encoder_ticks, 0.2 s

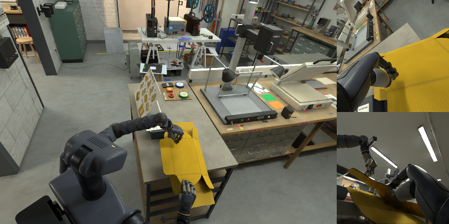R joints -18 11 -2 112 -26 37 60, 457 -133 913, 76 65 -5, 18 -14 97, 0, tips 15 38 124, 21 50 125, 6 51 125, -14 50 122, -27 47 109. L joints 71 22 -51 97 54 -91 30, 585 43 1007, -1 0 -100, -88 47 1, 0, tips 14 -48 121, 22 -49 125, 7 -50 125, -12 -51 122, -27 -53 110. Torso joints 630. Base. Camera -61 -377 1860, 61 48 -63, 66 -75 8
1848,2169,2022,3325,1750,2474,2725,0,15,38,124,21,50,125,6,51,125,-14,50,122,-27,47,109,2860,2303,1463,3154,2659,1015,2390,0,14,-48,121,22,-49,125,7,-50,125,-12,-51,122,-27,-53,110,630,0,0,2048

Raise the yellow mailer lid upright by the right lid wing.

1850,2174,2019,3321,1750,2466,2733,0,19,78,100,19,27,113,5,38,118,-11,40,117,-28,47,109,2881,2235,1441,3058,2630,1048,2372,0,21,-82,99,19,-27,112,5,-39,119,-12,-51,122,-27,-53,110,630,0,0,2048
